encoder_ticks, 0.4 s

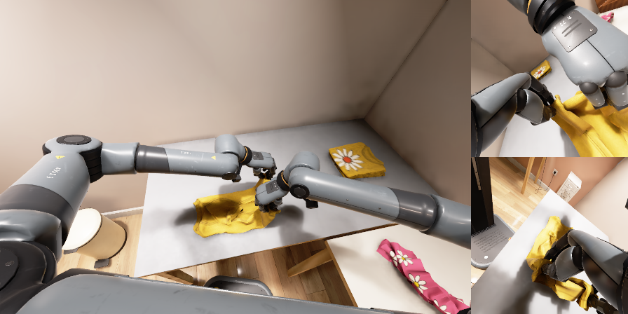R joints 41 60 -67 126 73 -59 -32, 391 -83 890, 3 -18 -98, -18 97 -18, 1, tips 17 39 123, 24 57 125, 6 57 125, -13 51 121. L joints 59 45 -84 106 59 -24 8, 508 -66 909, 5 -19 -98, -29 94 -19, 1, tips 17 -40 122, 24 -57 124, 6 -58 124, -13 -53 121. Torso joints 737. Base. Camera 126 8 1486, 62 7 -78, 11 -99 0
2511,2734,1283,3484,2881,1379,1679,1,17,39,123,24,57,125,6,57,125,-13,51,121,2717,2561,1090,3252,2722,1776,2138,1,17,-40,122,24,-57,124,6,-58,124,-13,-53,121,737,0,0,2048

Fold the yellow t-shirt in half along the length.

2553,2674,1245,3495,2816,1330,1779,0,18,50,119,23,49,122,6,53,123,-13,51,121,2691,2665,1090,3329,2744,1839,2096,0,18,-49,119,23,-51,122,6,-56,123,-13,-52,121,738,0,0,2048
